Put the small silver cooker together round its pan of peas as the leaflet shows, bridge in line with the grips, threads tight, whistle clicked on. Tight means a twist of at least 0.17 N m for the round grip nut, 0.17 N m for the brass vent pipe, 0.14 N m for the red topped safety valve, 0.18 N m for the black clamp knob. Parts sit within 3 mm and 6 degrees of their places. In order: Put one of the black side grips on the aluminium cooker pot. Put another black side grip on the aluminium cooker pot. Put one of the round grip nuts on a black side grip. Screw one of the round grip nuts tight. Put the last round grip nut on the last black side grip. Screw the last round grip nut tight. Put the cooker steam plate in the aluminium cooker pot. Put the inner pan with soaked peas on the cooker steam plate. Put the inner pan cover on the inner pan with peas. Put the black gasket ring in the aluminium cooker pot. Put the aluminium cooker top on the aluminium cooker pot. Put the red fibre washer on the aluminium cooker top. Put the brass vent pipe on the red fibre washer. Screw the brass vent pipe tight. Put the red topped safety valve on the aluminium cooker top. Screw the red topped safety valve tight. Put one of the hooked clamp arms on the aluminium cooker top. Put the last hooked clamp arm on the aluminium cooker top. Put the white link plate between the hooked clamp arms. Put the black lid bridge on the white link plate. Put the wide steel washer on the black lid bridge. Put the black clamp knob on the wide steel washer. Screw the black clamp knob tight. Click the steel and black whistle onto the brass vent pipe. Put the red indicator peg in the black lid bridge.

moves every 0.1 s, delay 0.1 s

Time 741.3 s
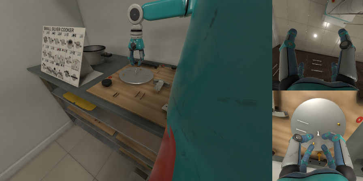C538 R498549379500600499442501581034t500476623i523500623m500523623r477500623e566485358 L413534192500600499586501551126t500573623i573500623m500427623r427500623e405466121 E440538

R501504500
R501504499
R500504499
R500504499
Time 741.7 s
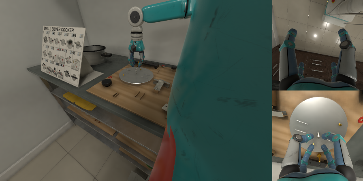C538 R498552380500600499442501581034t500476623i523500623m500523623r477500623e566486358 L413534192500600499586501551126t500573623i573500623m500427623r427500623e405466121 E440538

R500504500
R501504500
R500504500
R500504500
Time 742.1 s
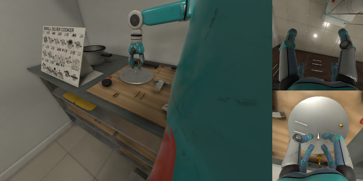C538 R498554379500600499442501581034t500476623i523500623m500523623r477500623e566488357 L413534192500600499586501551126t500573623i573500623m500427623r427500623e405466121 E440538

R500503500
R500503500
R500504500
R500504500
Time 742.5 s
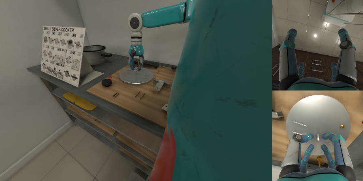C538 R498557380500600499442501581034t500476623i523500623m500523623r477500623e565489357 L413534192500600499586501551126t500573623i573500623m500427623r427500623e405466121 E440538

R501504500
R501504500
R501504499
R500503499
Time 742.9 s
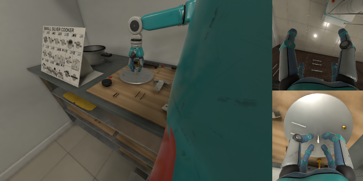C538 R498559380500600499442501581034t500476623i523500623m500523623r477500623e565491357 L413534192500600499586501551126t500573623i573500623m500427623r427500623e405466121 E440538

hold
R500499500
hold
hold
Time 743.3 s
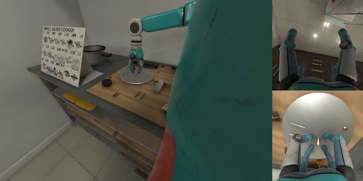C538 R498560380500600499442501581034t500476623i523500623m500523623r477500623e565491357 L413534192500600499586501551126t500573623i573500623m500427623r427500623e405466121 E440538

R500499500t500506500i495500500m500496500r505500500
R499499500
Rt500506500i495500500m500496500r506500500
Rt500506500i495500500m500495500r506500500
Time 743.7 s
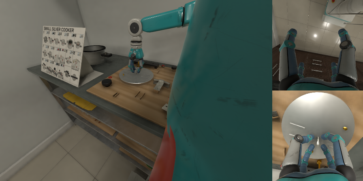C538 R497561380500600499442501581028t500480624i521500623m500521623r479500623e564492357 L413534192500600499586501551126t500573623i573500623m500427623r427500623e405466121 E440538

Rt500506500i495500500r506500500
Rt500506500i495500500m500495500r506500500
Rt500506500i495500500m500495500r506500500
Rt500506500i495500500m500495500r506500500
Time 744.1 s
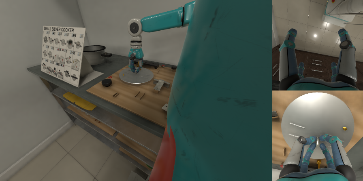C538 R497561380500600499442501581016t500487624i516500623m500517623r486500624e564492357 L413534192500600499586501551126t500573623i573500623m500427623r427500623e405466121 E440538

Rt500506500i495500500m500495500r506500500
Rt500501499i494500500m500495500r506500499
Ri494500500m500495500r502500499
Ri494500500m500495500
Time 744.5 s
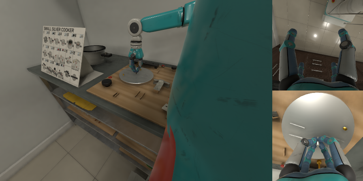C538 R497561380500600499442501581007t500492624i510500624m500511623r491500624e564492357 L413534192500600499586501551126t500573623i573500623m500427623r427500623e405466122 E440538

Rt500504498i495500497m500496498r506500497
Rt500512494i485500490m500487492r517500490
Rt500517490i478500484m500480486r524500484
R500498500t500515491r523500485
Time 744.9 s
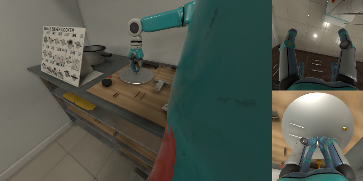C538 R497561380500600499442501581003t500492623i508500623m500509623r492500624e564492357 L413534192500600499586501551126t500573623i573500623m500427623r427500623e405466121 E440538

hold
Ri480500486
hold
hold
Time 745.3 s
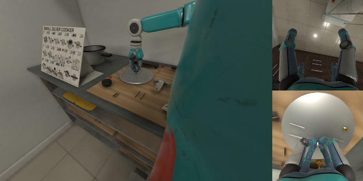C538 R497561380500600499442501581003t500493623i508500623m500509623r492500623e564492357 L413534192500600499586501551126t500573623i573500623m500427623r427500623e405466121 E440538

R501496500
R501494500
R501492500t500515491i479500485m500480486r523500484
R500491499t500516490i476500483m499477484r526500482
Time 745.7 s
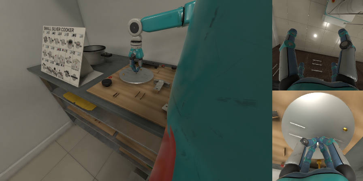C538 R497560380500600499442501581003t500493623i508500623m500509623r492500623e565491357 L413534192500600499586501551126t500573623i573500623m500427623r427500623e405466121 E440538

R500490499t500518488i474500480m499475481r528500479
R500488499t500519487i473500479m499474480r529500478
R501490499
Rm499474480
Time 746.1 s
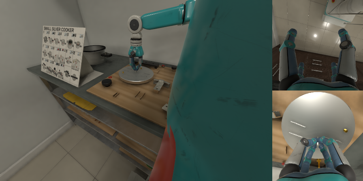C538 R497557380500600499442501581002t500493623i507500623m500508623r492500623e565490357 L413534192500600499586501551126t500573623i573500623m500427623r427500623e405466121 E440538

hold
hold
hold
hold
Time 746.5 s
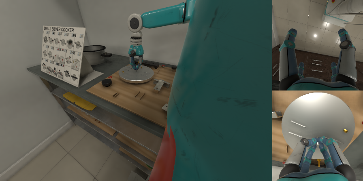C538 R497557379500600499442501581002t500493623i507500623m500508623r492500623e565489357 L413534192500600499586501551126t500573623i573500623m500427623r427500623e405466121 E440538

hold
R501492501
R501486502
R501479504
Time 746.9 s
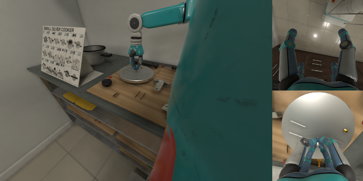C538 R498556380501600499442502581002t500493623i507500623m500508623r492500623e565489357 L413534192500600499586501551126t500573623i573500623m500427623r427500623e405466121 E440538

R502475504
R505473504
R507474503
R512476503
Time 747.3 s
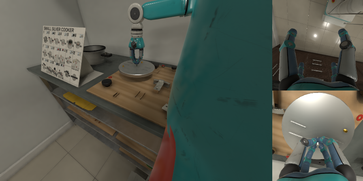C538 R498547382500600499441501581002t500493623i507500623m500508623r492500623e566484358 L413534192500600499586501551126t500573623i573500623m500427623r427500623e405466121 E440538

R518479505
R521483505
R522488504
R522490504
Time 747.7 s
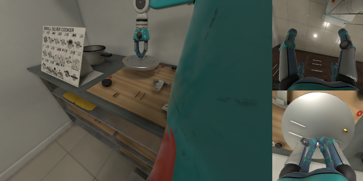C538 R505539384500600499442501581002t500493623i507500623m500508623r492500623e572475357 L413534192500600499586501551126t500573623i573500623m500427623r427500623e405466121 E440538

R523491505
R523491505
R524491505
R524490504e501455491
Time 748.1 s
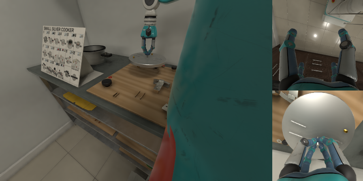C538 R515537386500600499442501581002t500493623i507500623m500508623r492500623e578465354 L413534192500600499586501551126t500573623i573500623m500427623r427500623e405466121 E440538

R523490504
R521490504e474437489
R521489505
R523488506
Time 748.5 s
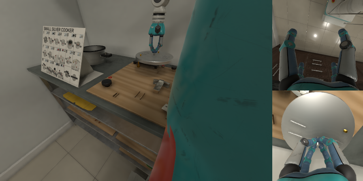C538 R526534388500600499441501581002t500493623i507500623m500508622r493500623e571438348 L412535192500600499586501551126t500573623i573500623m500427623r427500623e405466121 E440538

R524490505
R520491502
R514493501m499474480r528499479
R508495500i472499479m499474480r528499479
